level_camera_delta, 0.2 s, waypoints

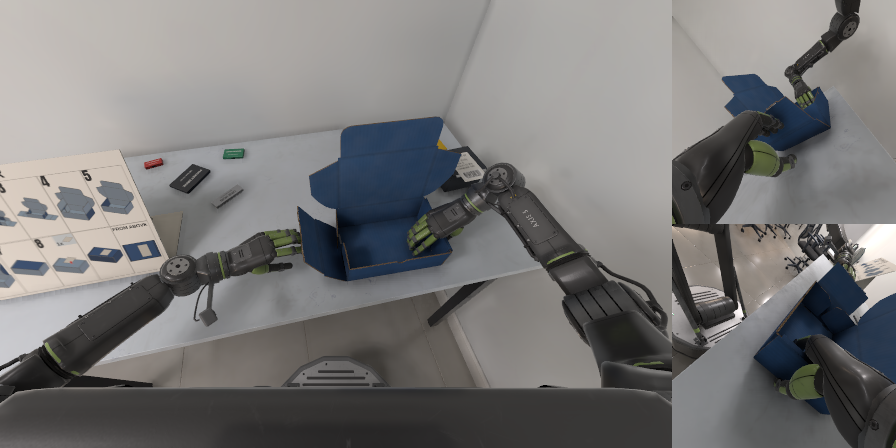R 267 601 353, 0 100 1, -95 1 -30, 56, tips 16 39 125, 23 109 123, 5 110 124, -15 109 121, -29 105 102. L -111 560 281, 59 76 27, -69 65 -32, 54, tips 19 -37 125, 21 -105 124, 4 -106 126, -13 -107 122, -28 -104 102. Base. Head 0 55. Camera 1417, 0 82 57, 100 0 0

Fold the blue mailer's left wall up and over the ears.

R500507498500500497497t500501500i500499500m502495503r499500500l500500500 L500501500500500500496t500500500i500504502m503504501r500500500l500500500 B500500500
